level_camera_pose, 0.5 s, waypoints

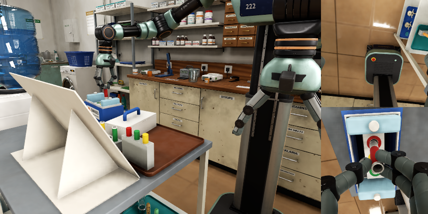R -255 174 954, -5 100 -2, -74 -5 -67, 5, tips 0 -11 145, 12 9 145, -12 12 147. L 222 162 354, 0 100 0, -80 0 60, 126, tips 0 75 145, 12 -74 147, -12 -74 147. Base. Camera 1201, 0 28 96, 100 0 0
R436544489495600498426495433005t500500500i500500500m500500500 L555541339500600500420500560126t500500500i500500500m500500500 B500500500

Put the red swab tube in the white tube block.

R436549489492600498426493433000t500505498i500498499m500494498 L555541338500600500420500560126
